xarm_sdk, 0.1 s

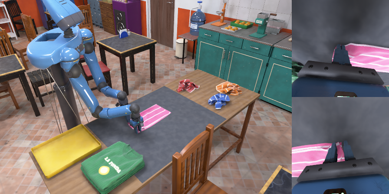R 512 -328 819, 5 4 -100, -76 -65 -7, 24. L 430 -207 823, 16 -19 -97, 76 65 0, 2. Base. Camera 617 -1591 1981, -2 83 -56, 100 0 -3
right.set_servo_cartesian([512.3, -328.2, 819.3, -176.2, 0.0, -49.5])
right.set_gripper_position(216)
left.set_servo_cartesian([430.1, -206.7, 822.8, 179.9, 14.5, 130.7])
left.set_gripper_position(17)
base.move(0.0, 0.0, 0.0)

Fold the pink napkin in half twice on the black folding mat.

right.set_servo_cartesian([507.5, -332.4, 819.9, -176.3, 0.0, -49.5])
left.set_servo_cartesian([429.8, -206.5, 820.3, 180.0, 14.3, 130.7])
left.set_gripper_position(0)
base.move(-0.1, 0.0, 0.0)
